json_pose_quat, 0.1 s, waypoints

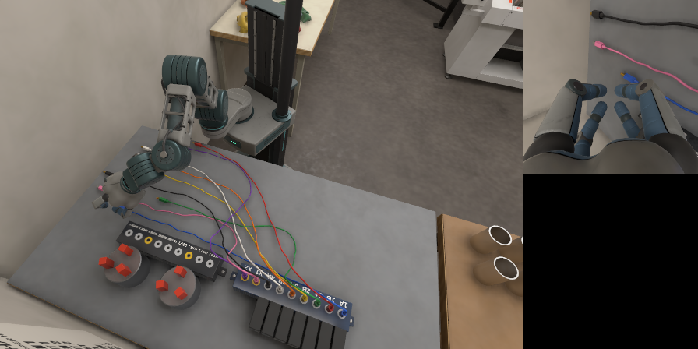R 667 75 88, 41 -53 -74, 24 85 -47, 26, tips 0 -22 158, 22 0 157, 0 22 157, -23 0 158. Base. Camera 644 662 806, -43 -36 -83, -67 74 2
{"arm": {"position": [0.667, 0.075, 0.088], "rotation": [0.237, 0.063, 0.932, -0.268], "gripper": 0.026, "thumb": [0.000, -0.022, 0.158], "index": [0.022, 0.000, 0.157], "middle": [0.000, 0.022, 0.157], "ring": [-0.023, 0.000, 0.158]}, "base": [0.000, 0.000, 0.000]}

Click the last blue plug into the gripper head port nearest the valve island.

{"arm": {"position": [0.667, 0.068, 0.083], "rotation": [0.239, 0.068, 0.932, -0.264], "middle": [0.000, 0.023, 0.157], "ring": [-0.023, 0.000, 0.157]}, "base": [0.000, 0.000, -0.001]}
